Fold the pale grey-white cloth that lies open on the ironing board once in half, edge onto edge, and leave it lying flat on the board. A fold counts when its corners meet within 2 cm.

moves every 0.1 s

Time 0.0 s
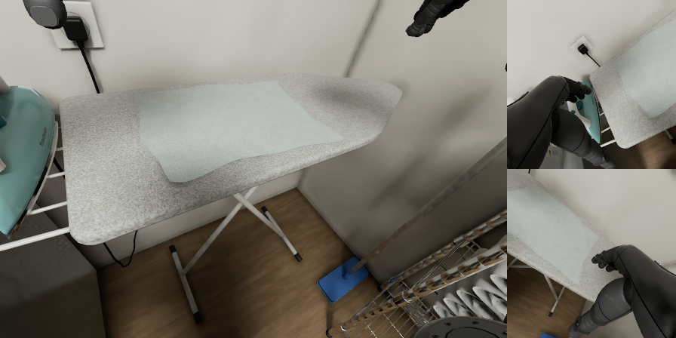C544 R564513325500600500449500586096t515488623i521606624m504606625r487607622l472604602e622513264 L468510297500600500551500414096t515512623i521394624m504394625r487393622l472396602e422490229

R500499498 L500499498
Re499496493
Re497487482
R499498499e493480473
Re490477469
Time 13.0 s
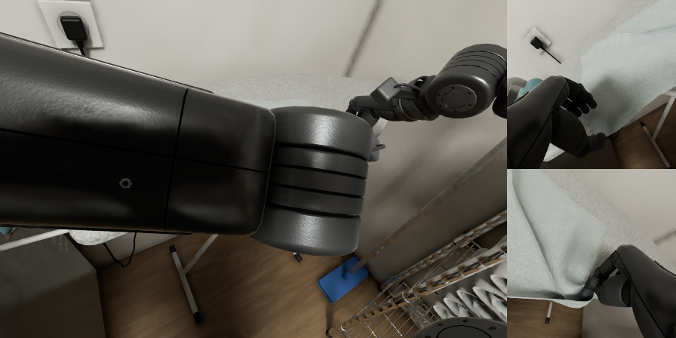C544 R563570349499600505475495597000t507560617i520537620m504570624r487556622l472556609e616504262 L497568306490598518548521415041t515481624i521426625m504426625r488425622l473423609e438509256

L504513495506500503500
L502513495505500503500
L501512496504500502500
L500510497503500502500
hold
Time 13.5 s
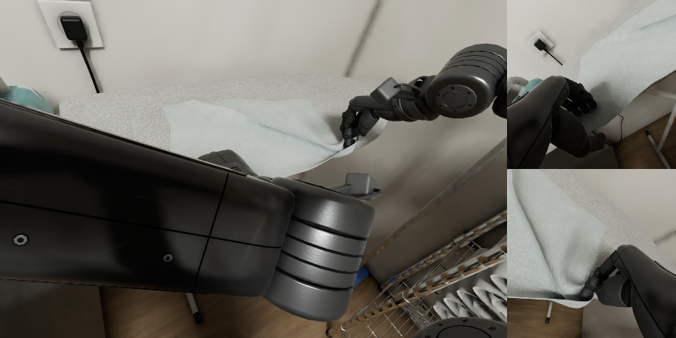C544 R563570349499600505475495597000t507560617i520537620m504570624r487556622l472556609e616504262 L497574305485596525547529417041t515481624i521426625m504426625r488425622l473423609e442510258

hold
Lm500500501
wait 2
R500498498t511515490i499494496m500493498r500500499l500502500 L500501499
R501498497t509495501i501511503m500497499r500508500l499509501 L500502499
R502498496501500501500t507469507i502530506m500503500r500516500l500516501
R502498495502500501500t505464508i502535506m500504501r501513500l501516500 Lm500499501
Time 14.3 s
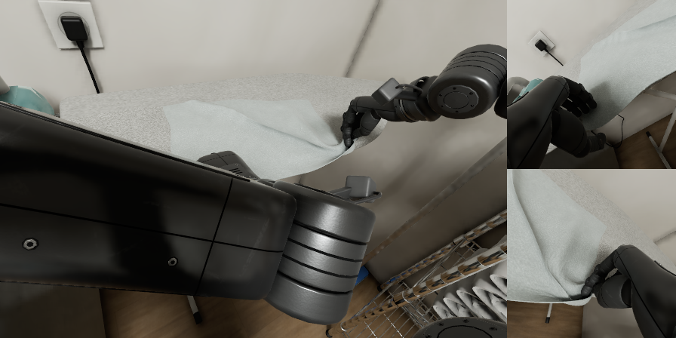C544 R563570349498600506475494597000t509555617i520544621m504570624r487563622l471565610e616504261 L498574305485595526547530417041t515481624i521426625m504426625r488425622l473423609e442511258

R502497495t504462507i501530504m500505501r501510499l501511499
R501497494502500500500t506472502i499521500r500506499l501506499 L499502499
R501497494503500500500t503489501i499507500r500504500 Lm501500501
R502496494503500501500t501499500i500501500e506506491
R502495495503500501500i500497500l500501500e509511492
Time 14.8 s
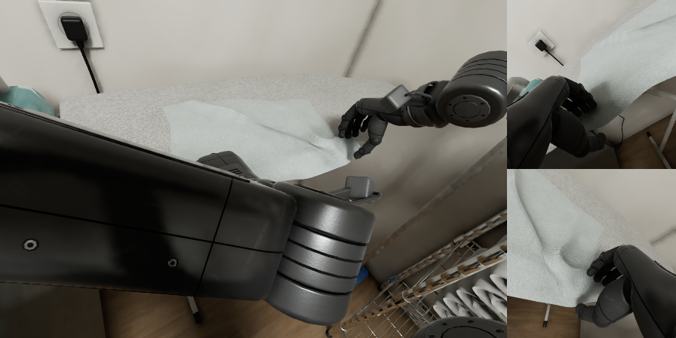C544 R564569347498599510475490596044t515516624i521576625m504575625r487575622l473576609e617504257 L497574305485595526547530417041t515481624i521426625m504426625r488425622l473423609e442511259

R502494496e509512493
R501492496501500500500i500499500e505507494
R501488497t500501500e503502495
R500480498 Lm500499501
R500474500498500499500
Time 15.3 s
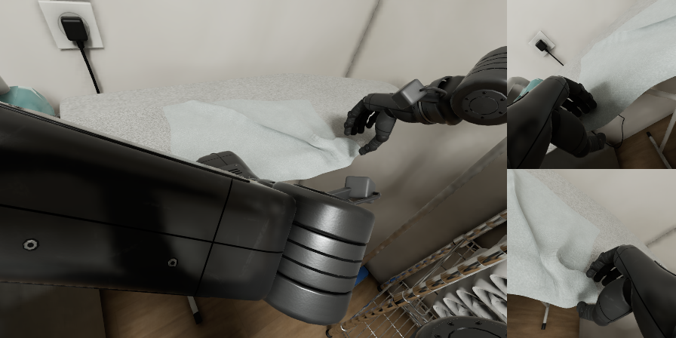C544 R565565345497599511475488596040t515519624i521574625m504575625r488575622l473577609e620507254 L497574305485595526547530417041t515481624i521426625m504426625r488425622l473423609e442511259

R497470504497500499500
R493469510495500499500
R488473519494500499500 Lm499500501
R484478527493500498500
R482488530493500498500e479489540
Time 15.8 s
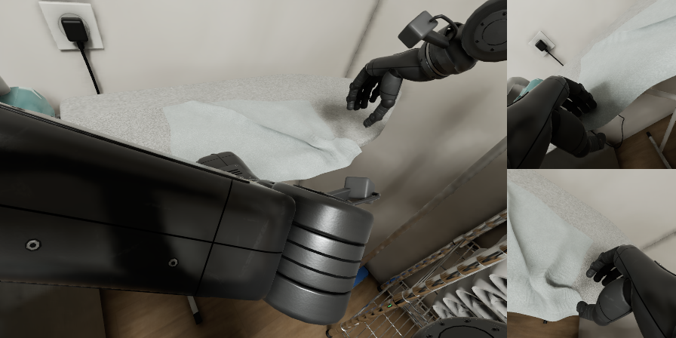C544 R561552352499600503475497597040t515519624i521574625m504575625r488575622l473577609e616505264 L497574305485595526547530417041t515481624i521426625m504425625r488425622l473423609e442511259

R483493528493500498500e478489536
R489497517
Lm500499501
hold
hold
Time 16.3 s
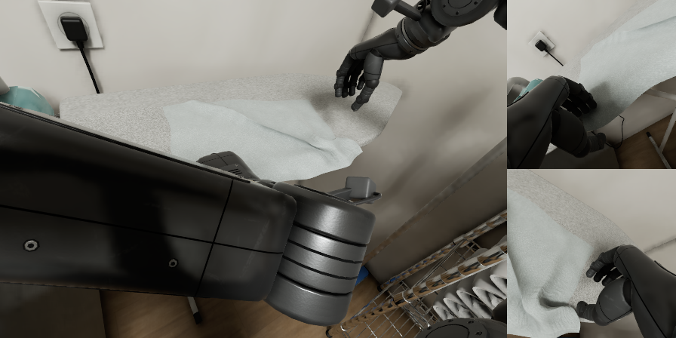C544 R557550359501600497475503597040t515519624i521574625m504575625r488575622l473577609e610501273 L497574305485595526547530417041t515481624i521426625m504426625r488425622l473423609e442511258

R499499499
Lm501499501
R499499500
R498503512500498500500
R496509530500495500500
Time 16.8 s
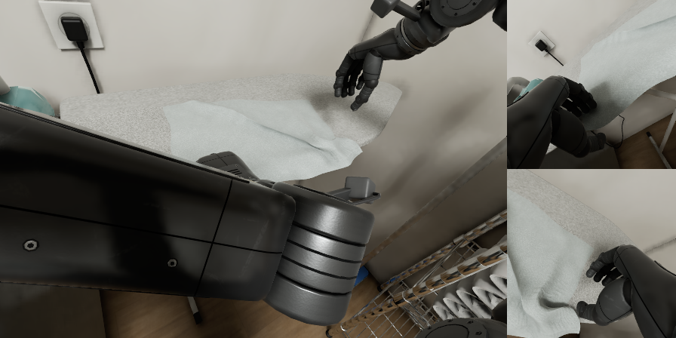C544 R557551360501600497474503597040t515519624i521574625m504575625r488575622l473577609e609502275 L497574305485595526547530417041t515481624i521426625m504425625r488425622l473423609e442511259

R492519544499495500500
R487526548499497499500
R486531542498499499500 Lm500499502
R487532533498500499500e476507533
R492529522e484507523
